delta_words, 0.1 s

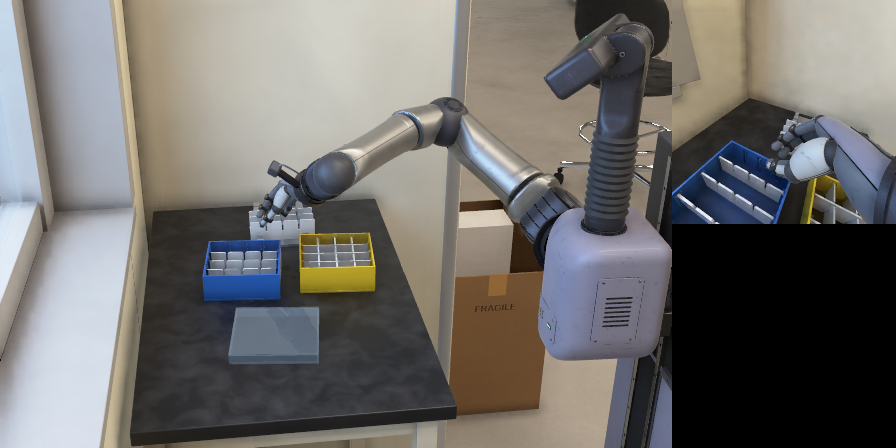R -131 738 1520, -63 78 -1, -6 -3 100, 10, tips 13 28 105, 20 51 105, 5 51 105, -8 34 55. Base. Camera 845, 0 44 90, 100 0 0

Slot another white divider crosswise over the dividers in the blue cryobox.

R right 31 down 7 away 61 tipnear 1 ccw 1 tipleft 2 open 1t500500500i500500500m500500500r500500500 B500500500
